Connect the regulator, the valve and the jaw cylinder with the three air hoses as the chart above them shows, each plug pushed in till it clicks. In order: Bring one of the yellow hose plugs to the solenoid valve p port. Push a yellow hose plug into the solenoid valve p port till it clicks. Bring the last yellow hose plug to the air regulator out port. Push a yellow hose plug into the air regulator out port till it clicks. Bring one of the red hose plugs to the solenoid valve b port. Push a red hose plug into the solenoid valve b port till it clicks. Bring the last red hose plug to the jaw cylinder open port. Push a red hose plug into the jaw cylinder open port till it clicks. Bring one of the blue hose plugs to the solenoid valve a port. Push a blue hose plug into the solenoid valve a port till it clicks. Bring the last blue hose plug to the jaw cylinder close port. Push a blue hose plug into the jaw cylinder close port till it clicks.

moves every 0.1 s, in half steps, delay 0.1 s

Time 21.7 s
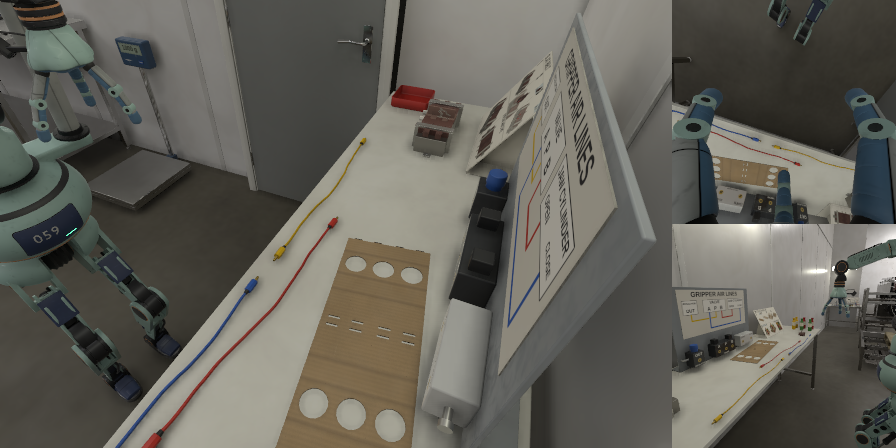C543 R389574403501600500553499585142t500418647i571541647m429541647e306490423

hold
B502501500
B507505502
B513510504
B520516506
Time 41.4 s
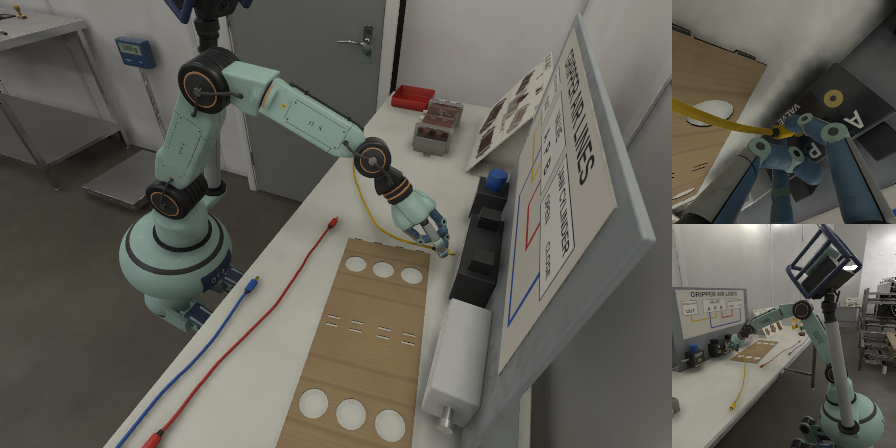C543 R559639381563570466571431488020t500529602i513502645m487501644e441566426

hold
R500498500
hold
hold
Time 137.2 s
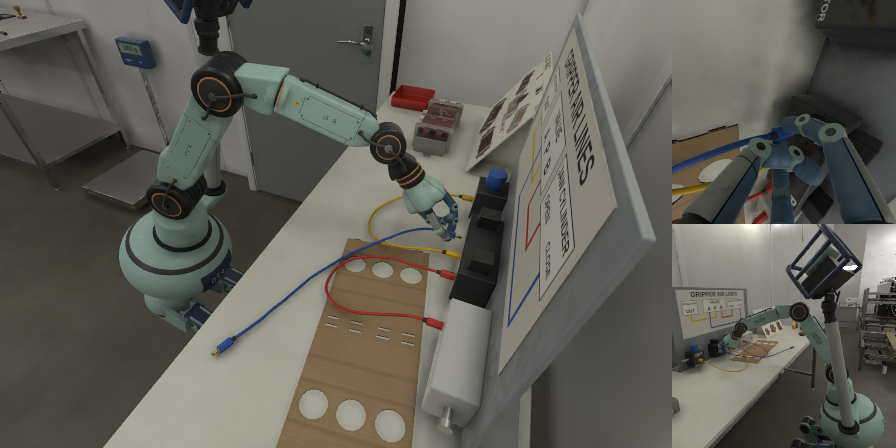C543 R566639395561575475556437447020t500529602i511500644m485503646e445569427

R503500497
R507500496
R509500495502502499500
R509498495
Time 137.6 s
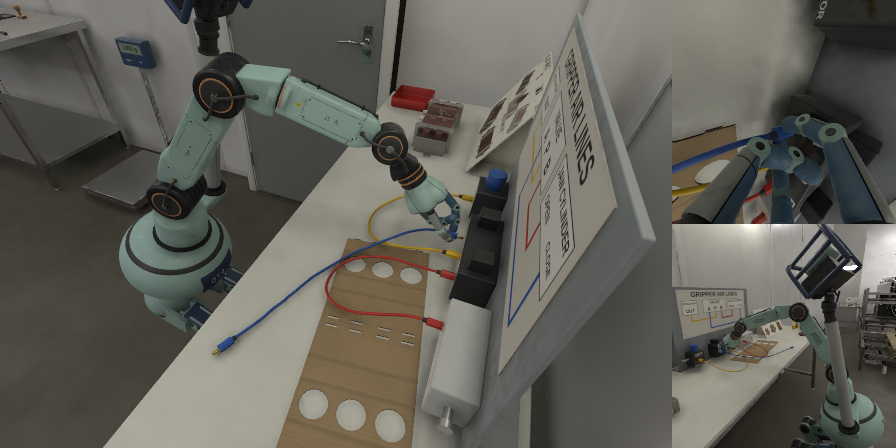C543 R567639395561575475556437447020t500529602i511500644m485503646e446570427

R511498495
R513500494
R517500493
R519500492
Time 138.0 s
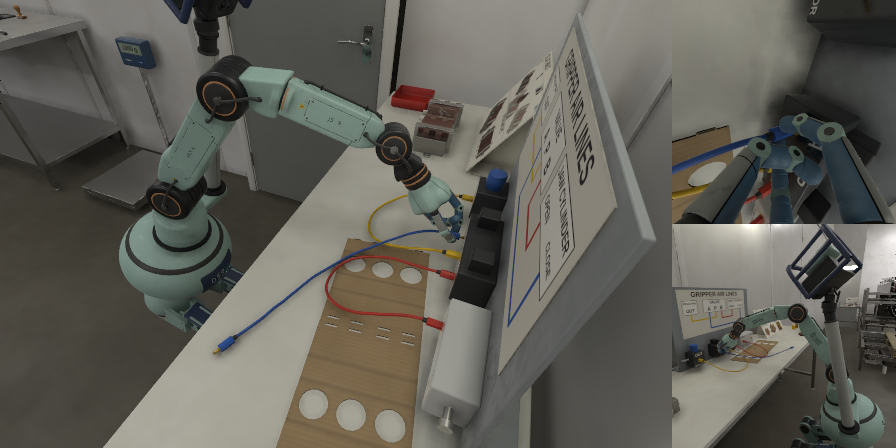C543 R569638394561575475556437446020t500529602i510496643m485500645e448571427

hold
hold
R498500501
R496500501
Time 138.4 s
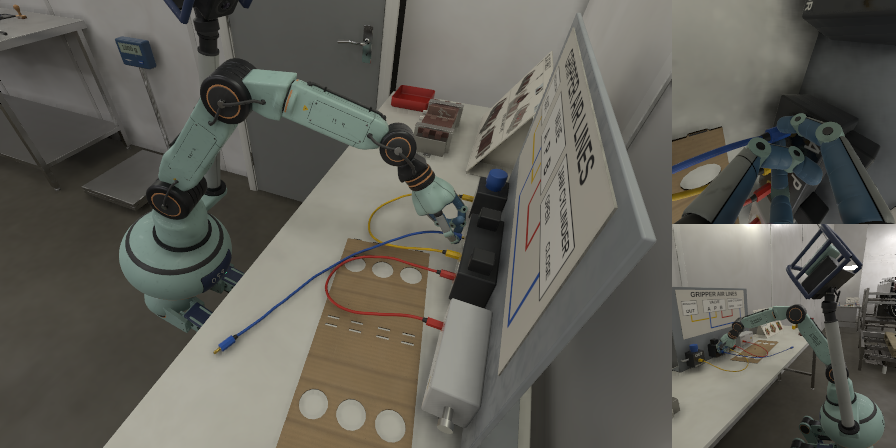C543 R570638393561576475556437446020t500529602i509495642m485501645e449572426

R496500501
hold
hold
hold
hold
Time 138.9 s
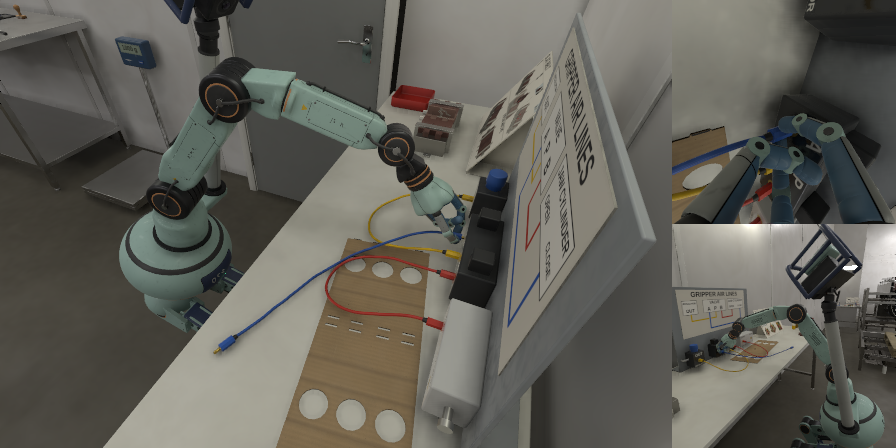C543 R570639393561575475556437446020t500529602i510496643m485502646e449572426

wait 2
Rt500499498i508505499m492504500
Rt500499499m492505499
Ri508505499
Rt500500501i510507501m495504500
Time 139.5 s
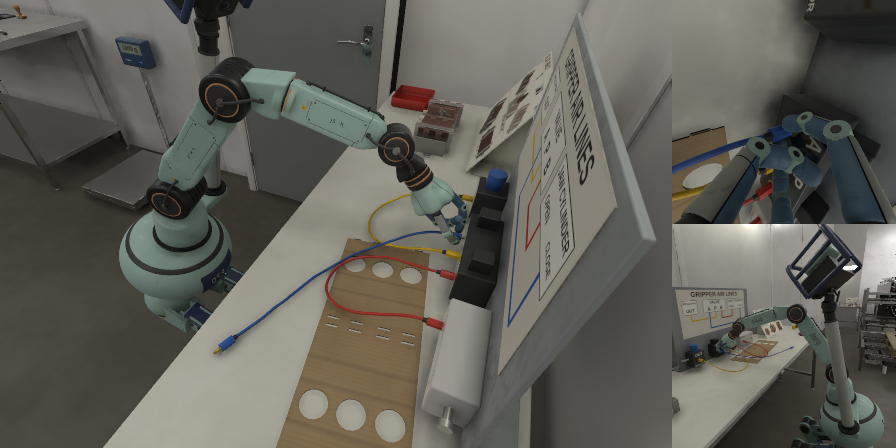C543 R570638393561575475556437446026t500528601i515500641m480505645e449572426

Ri505508504m501503501
Rt500501501i502507504m503502501
Ri498505504m504502501
Rt500500501i494507503
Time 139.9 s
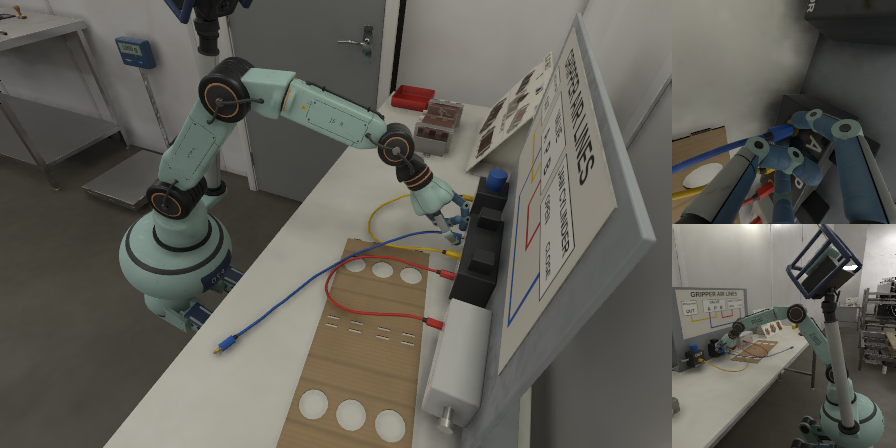C543 R570638394561575475556437446032t500528602i521506645m479509646e449571427

Ri491509502
Ri492511502
Ri497512502
Ri505512503
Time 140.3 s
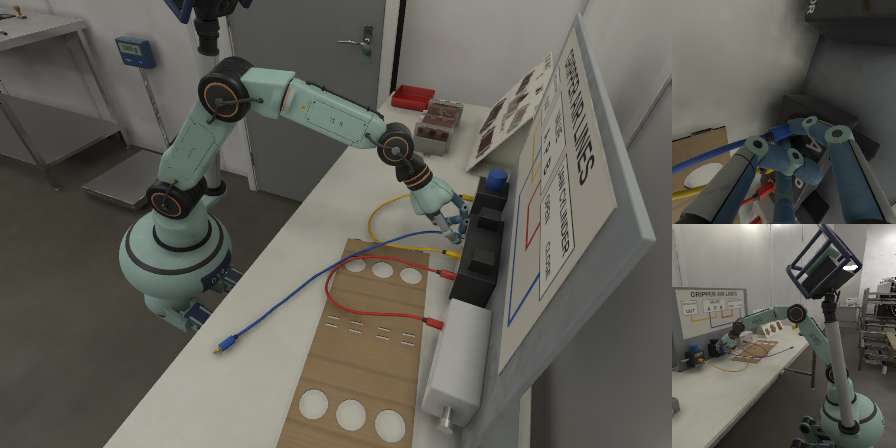C543 R569638394561575475556437446027t500528603i511509646m481510646e448571427

R499502498498500501500i512512503
R492504500494494502500i513507502
R484506503491490505500i513503501
R482506503488486508500i515499500
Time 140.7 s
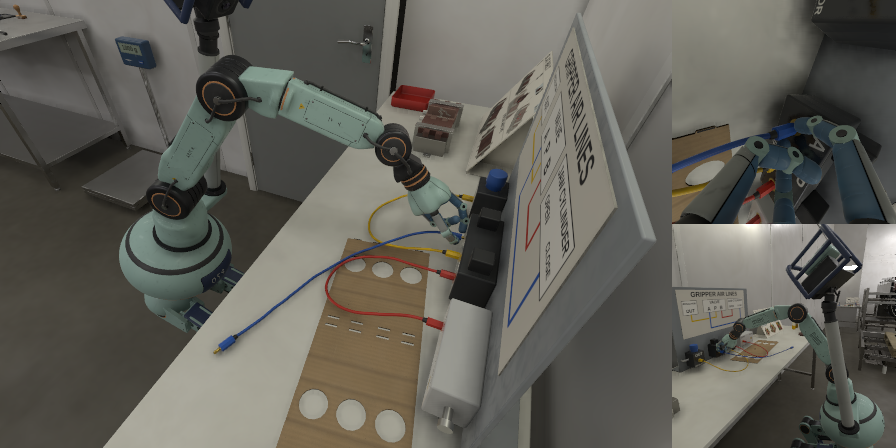C543 R568639394561575475558436450033t500528603i518515647m481510646e447571427

R481506506485482511500i505495499
R481506506484480509500i496497500
R481506506484482509500i492498500
R488504502489490505500i492499500
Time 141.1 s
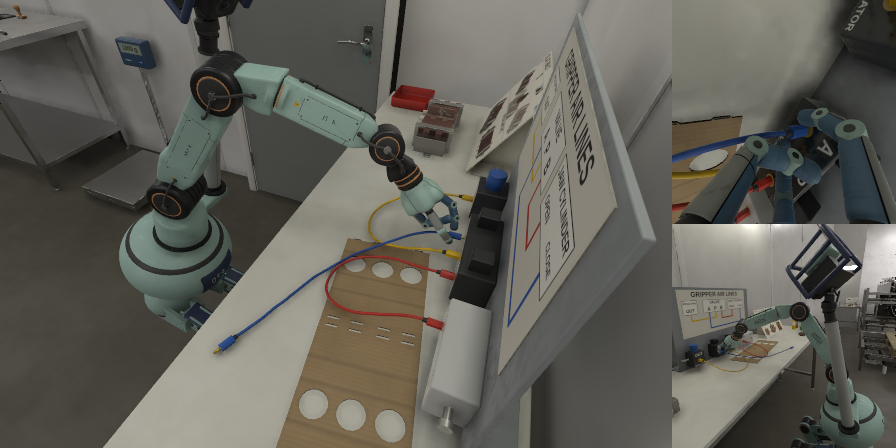C543 R564640395559576474568435465035t500528603i525511647m481510646e445569427

hold
hold
hold
Ri491495500m508496501
hold
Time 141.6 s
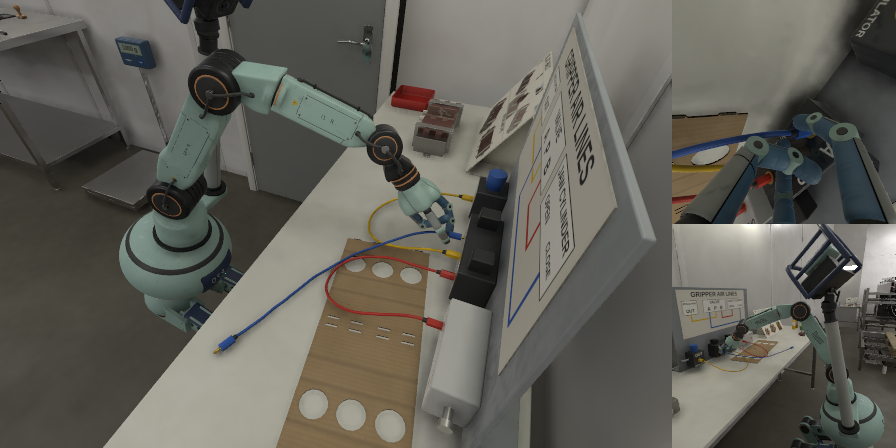C543 R563641395559576473570435469031t500528603i519510647m481510646e444568428

Ri491495500m509495500
R500500500i490495499m509495498
Ri488495498m509495497
Ri487495496m513494495
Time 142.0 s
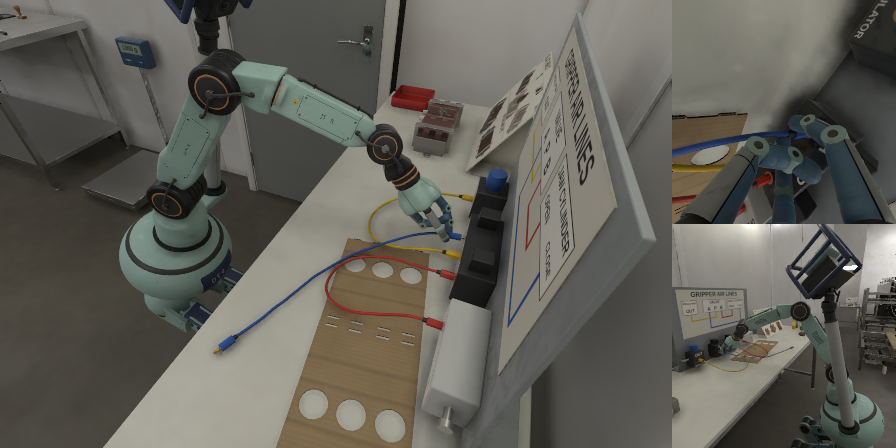C543 R563641395559576473570435469021t500528603i514507649m489505647e444568428

Ri488497496m515494493
Rm516493491
Rm518493489
Rt500500499
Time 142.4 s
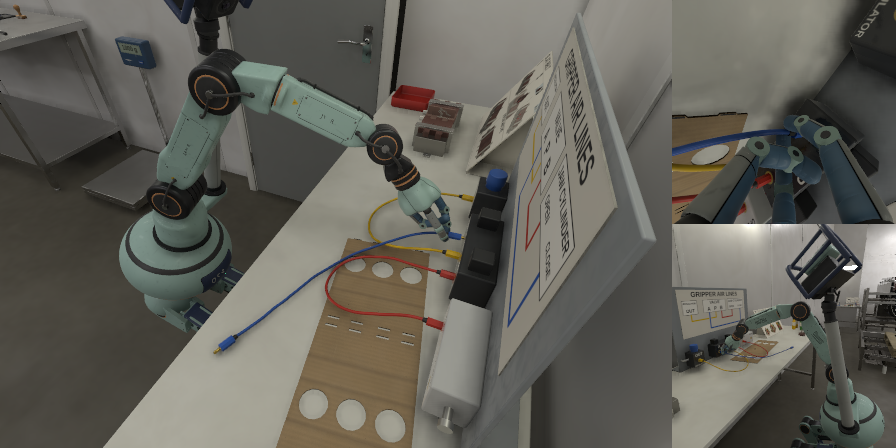C543 R563641395559576473570435469016t500528603i511502649m493504647e444568428

Rt500500498m517495489
hold
hold
R504496499
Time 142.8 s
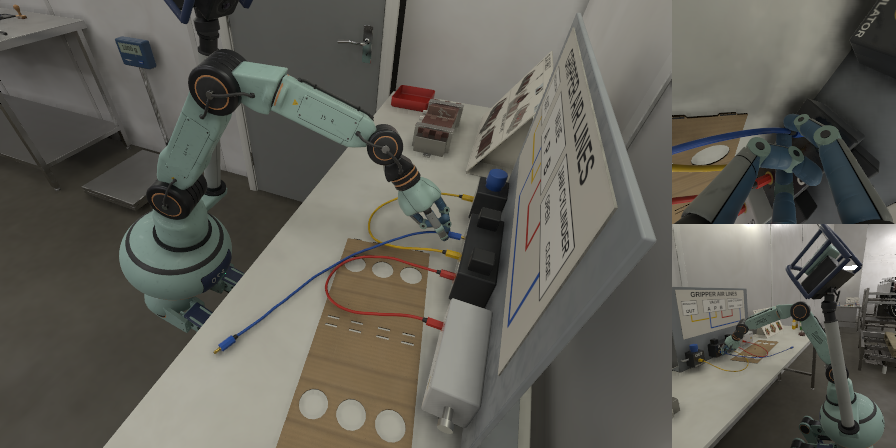C543 R563641395559576473570435469015t500528601i512501649m495503646e444568428

R510492497
R515492495
R519496494
R520498492t500500502m497507503
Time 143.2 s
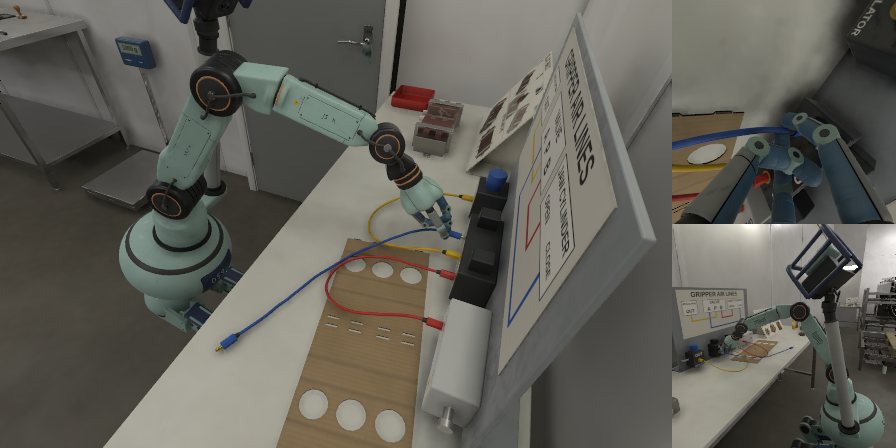C543 R564640395559577474570436469014t500528601i513498648m496499644e445569428

R522500489m496514505
R520498490t500500499m493521507
R517496493m492522508
R511498495m494521507
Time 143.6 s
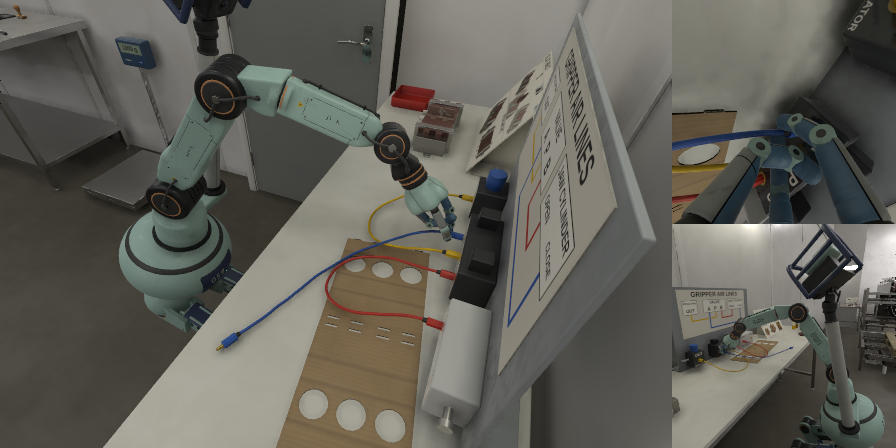C543 R566639394558577474570436469016t500528602i509494646m492496644e447570427

R509500495
R498502499
R482500503t500500501m514486491
R484498503t500500502m514485492
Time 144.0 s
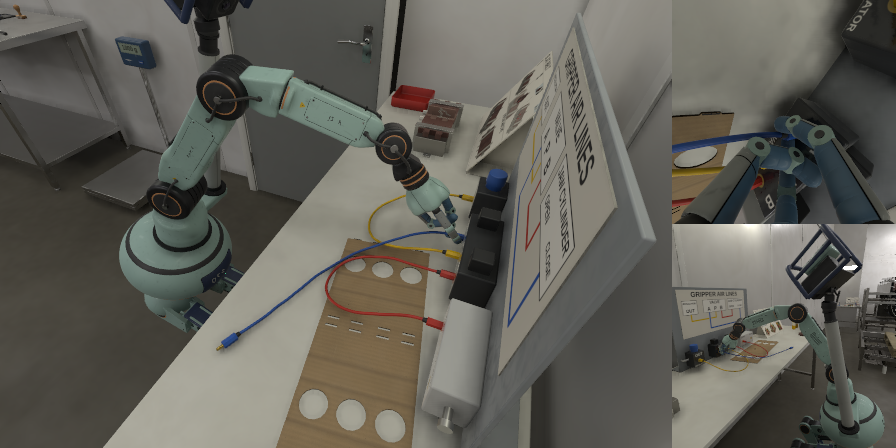C543 R567640394559577474570436469023t500528600i507494645m485516651e447570427

Ri493504498m512488493
R498498501i489501495m508500497
Ri488498495m500509502
Rt500500498i509505500m493504499
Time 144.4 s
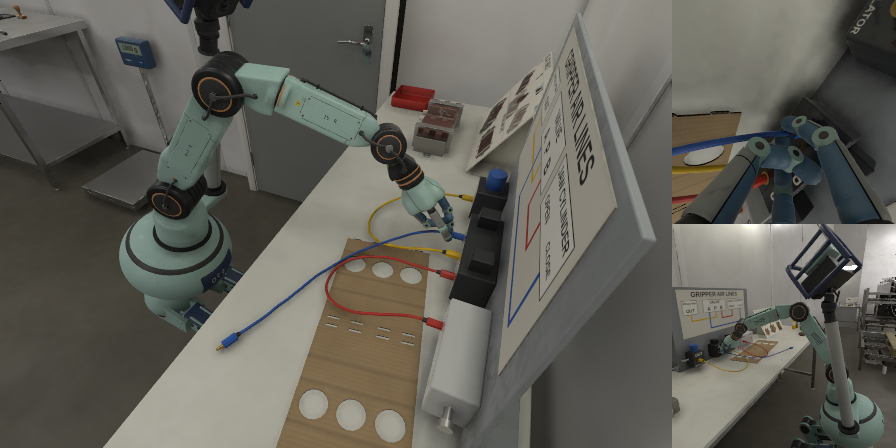C543 R565640395559576473570436469015t500528602i509500648m491503647e445569428

Ri508504500m491504499
Ri509504499m491503499
Ri508505499m490504500
Rt500500501i509506500m496502501
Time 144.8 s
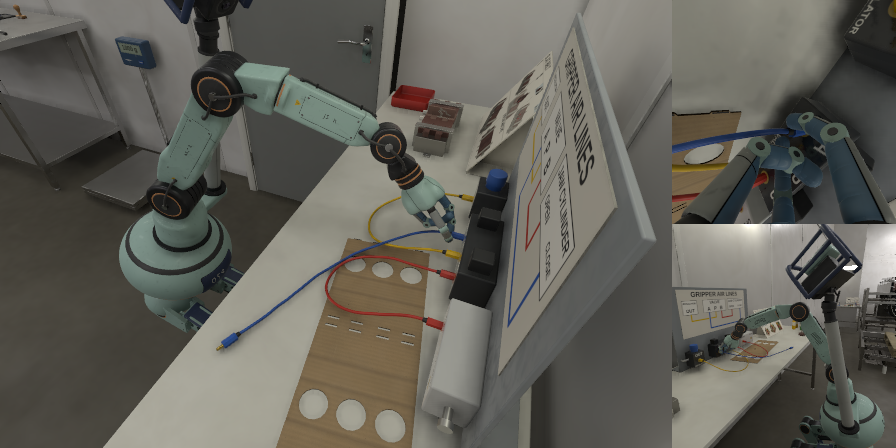C543 R565639395559576473570435469026t500528600i516504647m483507646e445569428

Ri504505501m500502501
Rt500500502i500503501
Ri497502500m502501500
Ri497501499
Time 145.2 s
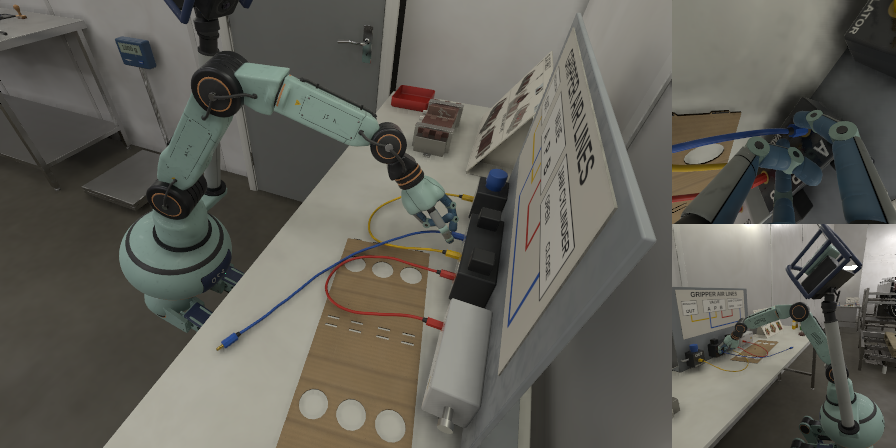C543 R565640395559576473570435469032t500528602i521509648m481510647e445569428

Ri498501499
hold
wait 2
R472482498500504500500
R442464495500512500500
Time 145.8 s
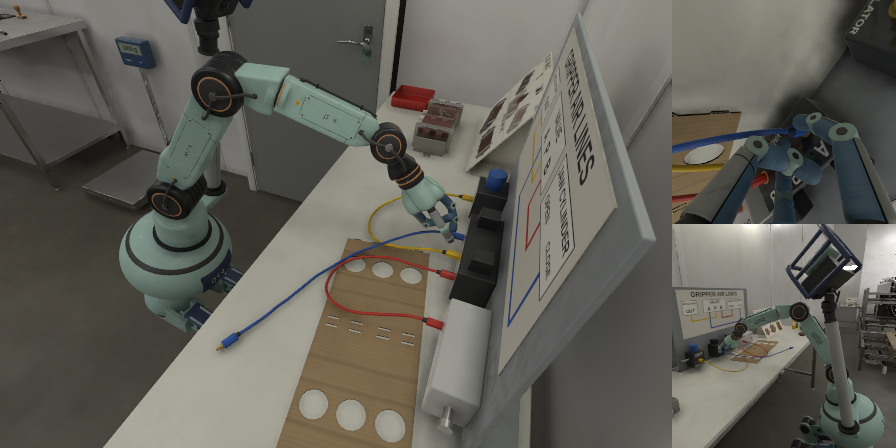C543 R564639395559576473570436469030t500528602i518510647m482510647e445569428

R413456483500526500500
R395462472500542500500
R388474457500552500500
R390488448500556500500
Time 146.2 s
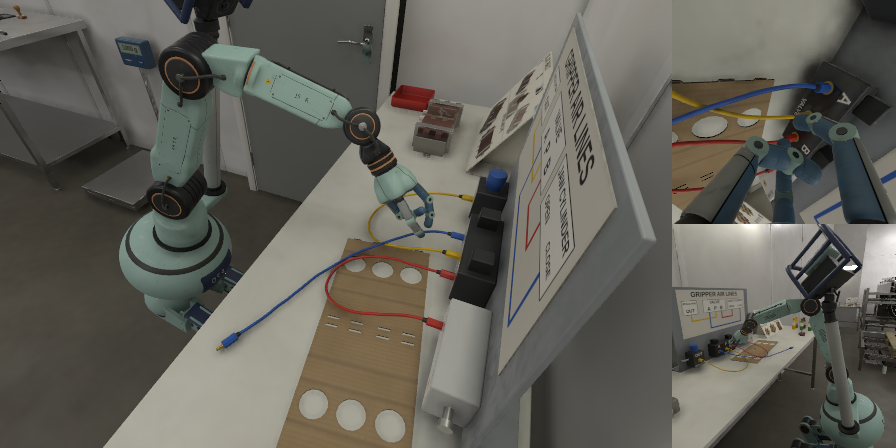C543 R544631390552576461560435454031t500528602i518510647m482510647e431561430

R395498444498558501500
R399500443498560501500
R401502443498560501500
R403502444499560502500
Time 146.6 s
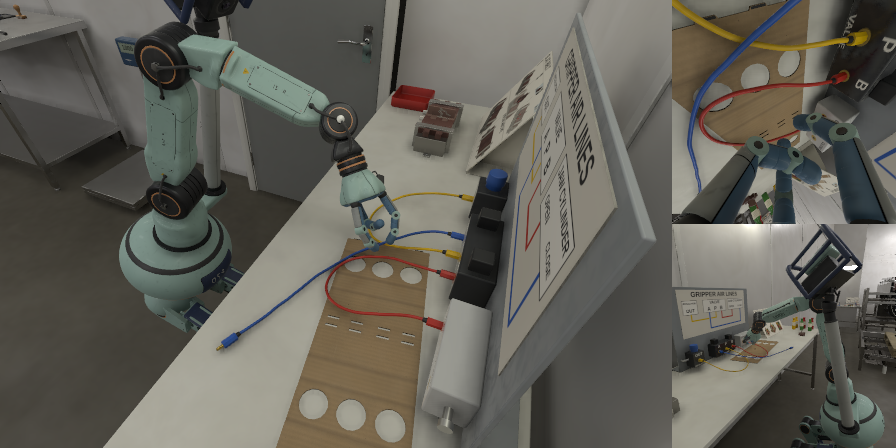C543 R521630377532576443536435433030t500528602i518510647m482510647e421557432

R405504443499560502500
R407502443498560501500
R405502441498560501500
R405502443499558502500
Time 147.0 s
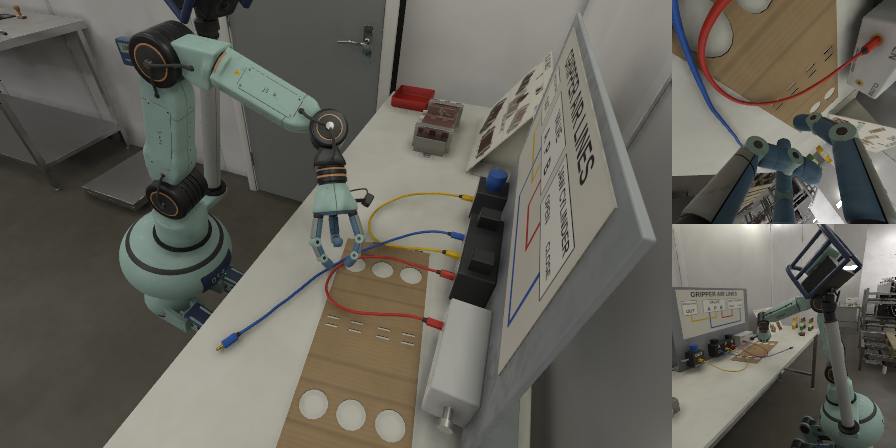C543 R500631364505575435504434425031t500528602i518510647m482510647e419556432

R403504442499560502500
R403504442498558501500
R397508438499560502500
R395516436499560502500
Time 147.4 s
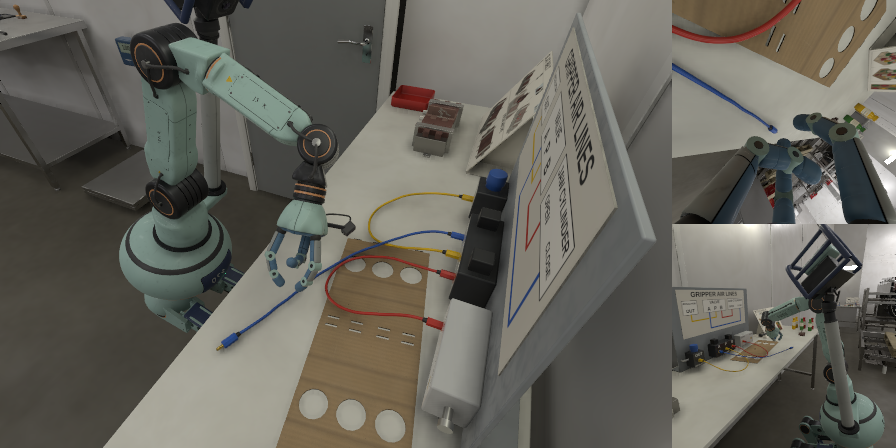C543 R478632352478575438473434430031t500528602i518510647m482510647e420557431

R402536440499556502500
R415554449499548502500
R438564463499536502500
R464560478498522501500
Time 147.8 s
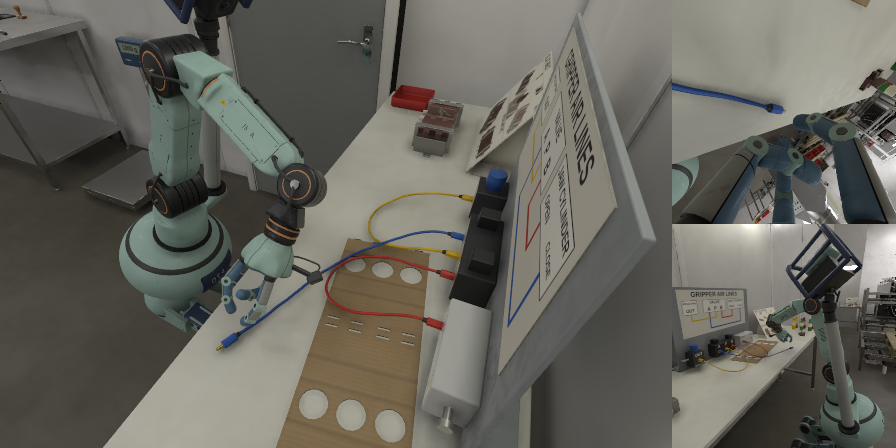C543 R458640340455575451449434445031t500528602i518510647m482510647e425560425

R485536492498510501500
hold
R500502500
hold
